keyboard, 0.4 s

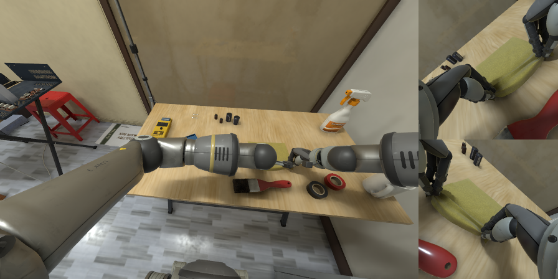R 327 500 289, -14 99 -7, -3 6 100, 0, tips 11 32 106, 18 42 105, 3 42 106, -11 38 102, -23 40 92. L 193 498 294, 14 99 -6, -13 -5 -99, 0, tips 11 -34 106, 18 -41 105, 3 -43 105, -10 -38 102, -23 -40 92. Camera 526, 0 76 65, 100 0 0

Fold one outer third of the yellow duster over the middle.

R> d2 f7 s3 i3 thumb 0 1 0 index 0 -1 -1 L> d1 f8 s4 i3
